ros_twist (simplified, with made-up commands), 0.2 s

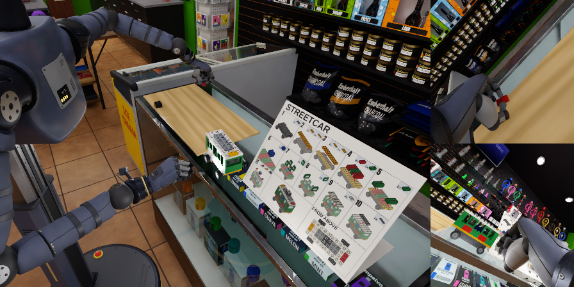R 455 -50 74, 78 37 -50, 46 22 86, 0, tips 21 44 80, 18 47 124, 6 43 74, -10 40 66, -22 39 60. L 490 584 83, 2 0 -100, -96 -27 -2, 4, tips 17 -33 106, 18 -60 108, 6 -44 69, -10 -41 61, -21 -40 55. Base. Camera 511 -748 674, 2 82 -58, 100 -3 0

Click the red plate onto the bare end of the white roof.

right_twist: {linear: {x: 0.000, y: 0.000, z: 0.000}, angular: {x: 0.00, y: 0.00, z: 0.00}}
right_gripper: {position: 0.000}
right_thumb: {thumb_x: 0.000, thumb_y: 0.000, thumb_z: 0.000}
right_index: {index_x: 0.000, index_y: 0.000, index_z: 0.000}
right_middle: {middle_x: 0.000, middle_y: 0.000, middle_z: 0.000}
right_ring: {ring_x: 0.000, ring_y: 0.000, ring_z: 0.000}
right_little: {little_x: 0.000, little_y: 0.000, little_z: 0.000}
left_twist: {linear: {x: 0.016, y: -0.191, z: 0.060}, angular: {x: -0.02, y: -0.01, z: -0.53}}
left_gripper: {position: 0.001}
left_thumb: {thumb_x: 0.000, thumb_y: 0.000, thumb_z: 0.000}
left_index: {index_x: 0.000, index_y: 0.000, index_z: 0.000}
left_middle: {middle_x: 0.000, middle_y: 0.000, middle_z: 0.000}
left_ring: {ring_x: 0.000, ring_y: 0.000, ring_z: 0.000}
left_little: {little_x: 0.000, little_y: 0.000, little_z: 0.000}
cmd_vel: {linear: {x: 0.000, y: 0.000}, angular: {z: 0.00}}
